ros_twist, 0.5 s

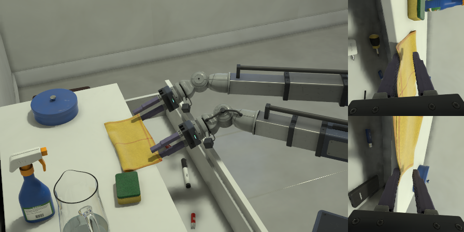R 901 212 185, 67 66 -35, 25 25 94, 26. L 756 360 185, 67 66 -35, 25 25 94, 27. Camera 223 1296 1124, 36 -72 -60, -90 -43 -3

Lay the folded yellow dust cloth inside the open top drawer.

right_twist: {linear: {x: 0.000, y: 0.001, z: -0.008}, angular: {x: -0.01, y: 0.02, z: 0.00}}
right_gripper: {position: 0.000}
left_twist: {linear: {x: -0.001, y: 0.000, z: -0.008}, angular: {x: -0.01, y: 0.03, z: 0.00}}
left_gripper: {position: 0.000}
